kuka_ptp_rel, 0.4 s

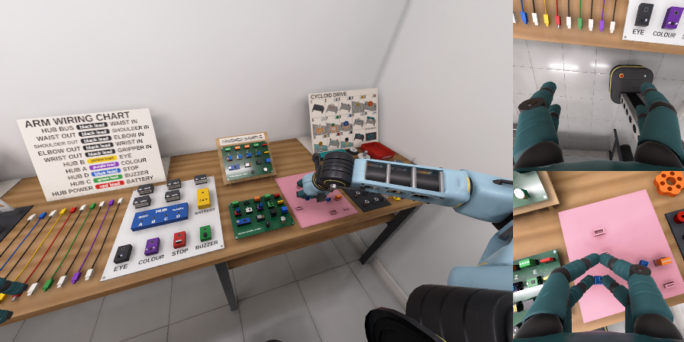R joints 113 85 -118 132 -122 73 -18, 459 -346 872, 50 -17 -85, -34 -94 -1, 0, tips 19 -5 131, 19 8 131, -19 12 131, -19 -14 132. L joints 101 90 -75 125 -74 111 -52, 333 359 991, 0 0 -100, 0 -100 0, 112, tips 19 66 131, 19 -66 131, -19 -66 131, -19 66 131. Torso joints 593. Base. Camera 131 -31 1304, 72 -27 -63, -35 -94 0

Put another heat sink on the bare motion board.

R: PTP_REL {A1 -2.66, A2 -22.20, A3 3.17, A4 -9.45, A5 8.32, A6 15.17, A7 35.13}
L: PTP_REL {A1 0.14, A2 0.02, A3 0.14, A4 0.06, A5 0.17, A6 0.18, A7 0.10}
SET_torso({t1 -0.9})
